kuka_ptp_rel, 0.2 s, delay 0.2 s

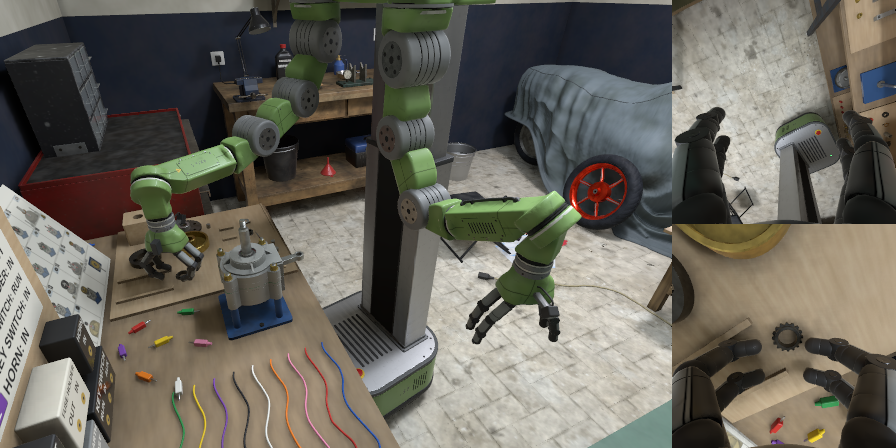R joints -17 34 20 37 145 110 22, 612 -29 25, 0 0 -100, -76 64 0, 42, tips 18 -29 130, 18 29 131, -18 28 130, -18 -29 130. L joints 85 -2 23 97 74 -164 137, 114 573 70, 0 0 -100, 85 -53 0, 126, tips 18 74 147, 18 -74 147, -18 -74 147, -18 74 147. Torso joints 715. Base. Camera 693 832 645, -47 -71 -52, -83 55 -1

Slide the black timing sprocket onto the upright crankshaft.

R: PTP_REL {A1 0.12, A2 -0.06, A3 -0.11, A4 0.07, A5 0.44, A6 -0.27, A7 -0.02}
R: GRIP(42.4)
